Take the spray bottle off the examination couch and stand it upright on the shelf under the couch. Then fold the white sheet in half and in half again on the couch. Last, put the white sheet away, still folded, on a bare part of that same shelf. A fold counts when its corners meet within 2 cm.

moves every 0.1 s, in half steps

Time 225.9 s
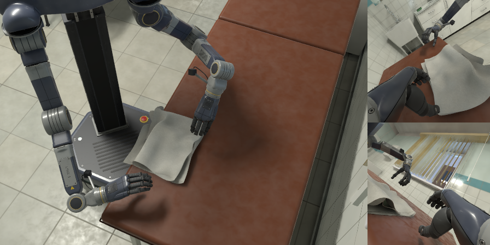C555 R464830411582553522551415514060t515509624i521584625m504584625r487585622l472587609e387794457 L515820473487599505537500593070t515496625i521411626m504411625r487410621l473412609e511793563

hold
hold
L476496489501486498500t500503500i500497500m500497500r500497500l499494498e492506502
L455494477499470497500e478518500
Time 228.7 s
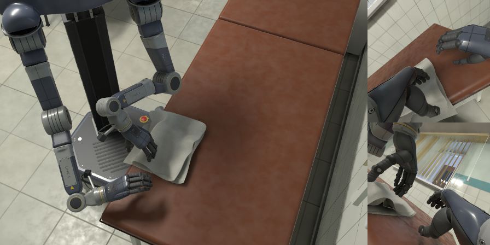C555 R464830411582553522551415514060t515509624i521584625m504584625r487585622l472587609e387794457 L459829443498600496409500541075t515498625i521408626m504408625r487407621l472407608e484804511

hold
hold
hold
L500516500e503500502
L499534497e502504508
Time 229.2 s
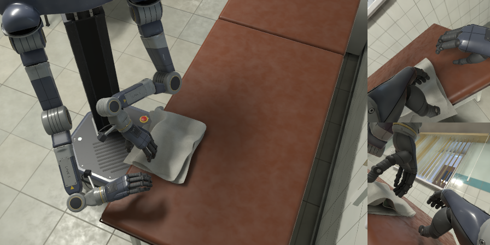C555 R464830411582553522551415514060t515509624i521584625m504584625r487585622l472587609e387794457 L459831442498600496409500541075t515498625i521408626m504408625r487407621l472407608e485804511

L499540497e499506512
L498536499e498506511
L500522500e498504506
Le501500503
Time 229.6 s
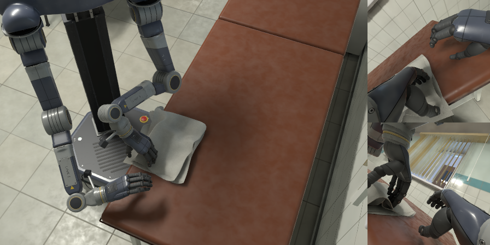C555 R464830411582553522551415514060t515509624i521584625m504584625r487585622l472587609e387794458 L459838442498600496409500541075t515498625i521408626m504408625r487407621l472407608e484805514

hold
hold
Lt500497500i500504500m500504500r500505500l500504501
Lt500496500m500505500l500505501
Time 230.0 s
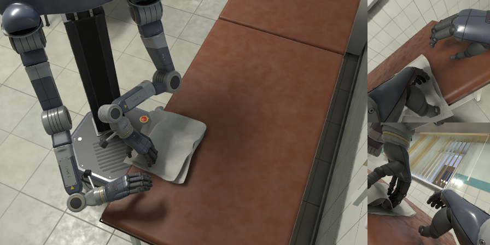C555 R464830411582553522551415514060t515509624i521584625m504584625r487585622l472587609e387794457 L459838442498600496409500541074t515498625i521409626m504409625r487409621l473408608e484805514

Li500504500m500505500r500505500l500506501
Lt500496500i500504500m500505500r500505500l500501500
Lt500496500i500504500m500505500r500505500l499499499
Li500504500m500505500r500505500l499497498
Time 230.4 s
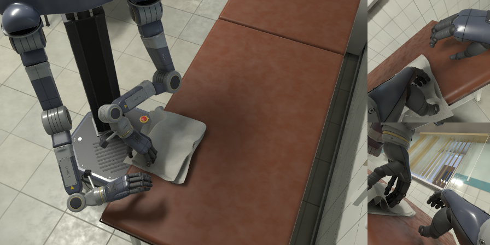C555 R464830411582553522551415514060t515509624i521584625m504584625r487585622l472587609e387794457 L459838442498600496409500541063t515493625i521415625m504416625r487416621l474417611e484805514

Lt500496500i500505500m500505500r500505500l499497498
Lt500496500i500505500m500505500r500505500l499497498
Lt500496500i500505500m500505500r500505500l499493498
Lt500496500i500505500m500505500r500505500l499492498
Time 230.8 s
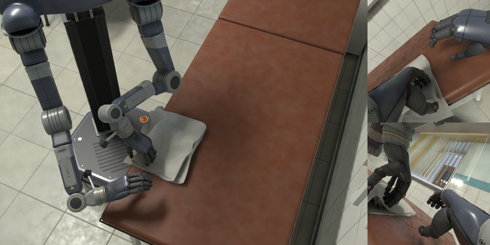C555 R464830411582553522551415514060t515509624i521584625m504584625r487585622l472587609e387794457 L459838442498600496409500541052t515488625i521421626m504422625r487422621l473417611e484805514

Lt500496500i500505500m500505500r500505500
Lt500496500i500505500m500505500r500505500
Lt500495500i500505500m500505500r500505500
Lt500495500i500506500m500505500r500505500
